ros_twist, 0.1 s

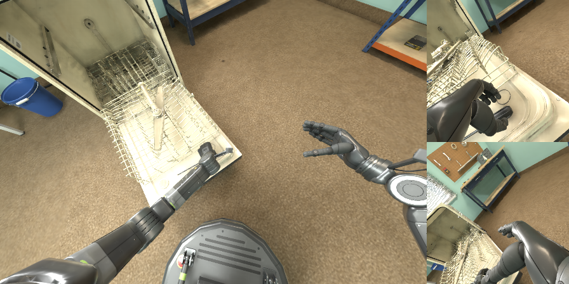R 561 -191 375, 10 97 -23, 98 -14 -15, 96, tips 15 -12 123, 21 106 124, 4 106 125, -13 107 122, -28 104 102. L 584 154 49, 12 -10 -99, -80 -59 -4, 43, tips 15 -17 124, 21 -76 125, 4 -76 125, -13 -77 122, -28 -79 109. Camera 328 17 801, 39 17 -91, 18 -98 -11

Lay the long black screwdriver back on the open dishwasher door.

right_twist: {linear: {x: 0.000, y: 0.000, z: 0.000}, angular: {x: 0.00, y: 0.00, z: 0.00}}
right_gripper: {position: 0.096}
right_thumb: {thumb_x: 0.000, thumb_y: 0.000, thumb_z: 0.000}
right_index: {index_x: 0.000, index_y: 0.000, index_z: 0.000}
right_middle: {middle_x: 0.000, middle_y: 0.000, middle_z: 0.000}
right_ring: {ring_x: 0.000, ring_y: 0.000, ring_z: 0.000}
right_little: {little_x: 0.000, little_y: 0.000, little_z: 0.000}
left_twist: {linear: {x: -0.030, y: -0.022, z: 0.224}, angular: {x: 0.00, y: 0.00, z: 0.00}}
left_gripper: {position: 0.044}
left_thumb: {thumb_x: 0.000, thumb_y: 0.000, thumb_z: 0.000}
left_index: {index_x: 0.000, index_y: 0.000, index_z: 0.000}
left_middle: {middle_x: 0.000, middle_y: 0.000, middle_z: 0.000}
left_ring: {ring_x: 0.000, ring_y: 0.000, ring_z: 0.000}
left_little: {little_x: 0.000, little_y: 0.000, little_z: 0.000}
